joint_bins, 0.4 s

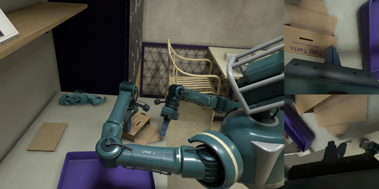R joints 68 9 -61 95 -91 87 55, 377 111 47, -24 52 -82, 34 -74 -58, 0. L joints 86 49 -72 98 -90 106 -106, 471 248 68, -1 -1 -100, -42 91 0, 1. Torso joints 250. Base. Camera -232 721 735, 69 -53 -49, -59 -80 4

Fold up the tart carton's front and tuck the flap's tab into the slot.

128 128 128 128 128 128 128 1 137 128 116 120 138 124 123 1 129 128 128 128
